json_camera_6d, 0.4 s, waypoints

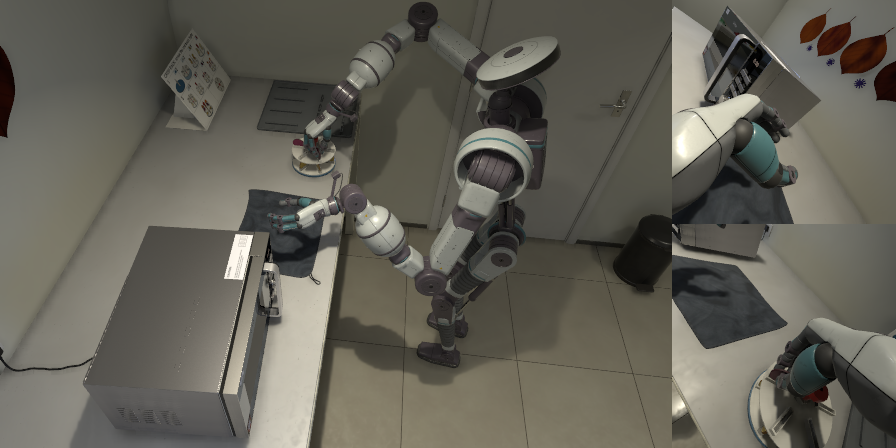R -71 -290 2068, -2 68 73, -94 24 -25, 0, tips 22 47 153, 34 66 155, 9 67 155. L -191 -43 1737, -90 -10 42, 37 -68 64, 56, tips 21 -20 153, 34 -96 154, 9 -96 154. Base. Camera 1439, 2 -68 -73
{"right": {"position": [-0.071, -0.290, 2.068], "rotation": [0.343, 0.692, -0.636, -0.939, 0.238, -0.247], "gripper": 0.000, "thumb": [0.022, 0.047, 0.153], "index": [0.034, 0.066, 0.155], "middle": [0.009, 0.067, 0.155]}, "left": {"position": [-0.191, -0.043, 1.737], "rotation": [-0.222, -0.731, -0.645, 0.371, -0.675, 0.637], "gripper": 0.056, "thumb": [0.021, -0.020, 0.153], "index": [0.034, -0.096, 0.154], "middle": [0.009, -0.096, 0.154]}, "base": [0.000, 0.000, 0.000]}

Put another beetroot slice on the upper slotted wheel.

{"right": {"position": [-0.072, -0.287, 2.072], "rotation": [0.351, 0.690, -0.633, -0.936, 0.243, -0.254], "gripper": 0.000, "thumb": [0.023, 0.058, 0.150], "index": [0.033, 0.060, 0.153], "middle": [0.008, 0.062, 0.152]}, "left": {"position": [-0.191, -0.043, 1.737], "rotation": [-0.224, -0.732, -0.643, 0.371, -0.674, 0.639], "gripper": 0.056, "thumb": [0.022, -0.020, 0.153], "index": [0.034, -0.096, 0.155], "middle": [0.010, -0.097, 0.154]}, "base": [0.000, -0.001, 0.000]}
